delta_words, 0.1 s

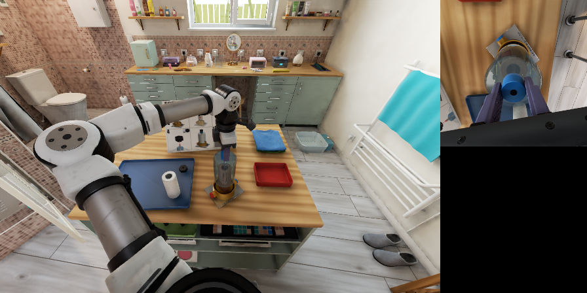R 19 422 455, 0 100 0, 18 0 -98, 34. Base. Head -6 40. Camera 659, 0 64 77, 100 0 0

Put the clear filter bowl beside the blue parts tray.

R up 2 close 33 B500500500 E499500
